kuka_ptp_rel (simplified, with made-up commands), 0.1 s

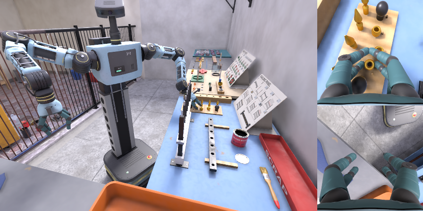R joints 43 125 -58 129 105 -67 -71, 272 -458 222, 0 0 -100, 18 98 0, 59, tips 19 -38 131, 19 37 131, -19 37 131, -19 -37 131. L joints 41 81 -84 118 -163 67 24, 402 440 36, 42 45 -79, 74 -68 0, 0, tips 19 3 131, 19 -8 131, -19 -20 131, -19 17 131. Torso joints 692. Base. Camera 992 -494 618, -66 58 -47, 67 74 -3

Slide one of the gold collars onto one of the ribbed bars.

R: GRIP(59.2)
